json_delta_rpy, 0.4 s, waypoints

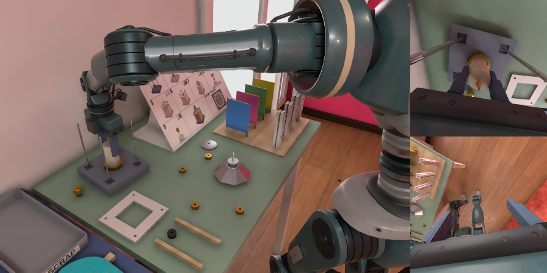R 357 -215 383, 0 0 -100, 0 -100 0, 110. L 309 656 81, 0 0 -100, -74 -68 0, 39. Base. Camera -458 493 614, 82 -12 -55, -15 -99 0

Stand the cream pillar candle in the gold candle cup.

{"right": {"position": {"x": 0.2, "y": -0.1, "z": -0.6}}, "left": {"position": {"x": 0.0, "y": 0.0, "z": -3.7}, "grip": 0.29}}
